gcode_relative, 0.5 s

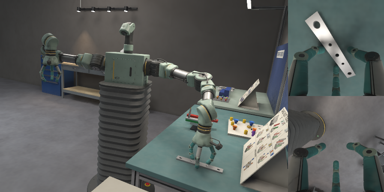R 283 -420 270, 0 0 -100, 1 -100 0, 63, tips 0 -39 147, 34 20 147, -34 20 147. L 516 532 17, 0 0 -100, 97 -24 0, 66, tips 0 41 147, 35 -20 146, -36 -20 146. Base. Camera 1447 453 513, -95 -21 -23, -23 97 7

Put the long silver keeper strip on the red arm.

T1 G91 G1 X0.0 Y0.0 Z0.0 A0.0 B0.0 C0.0 S62.3
T2 G91 G1 X0.0 Y0.0 Z0.0 A0.0 B0.0 C0.0 S29.9
T2 M100 (thumb) 0.0 -27.9 -3.2
T2 M100 (index) -13.1 7.9 0.1
T2 M100 (middle) 13.7 7.9 0.1
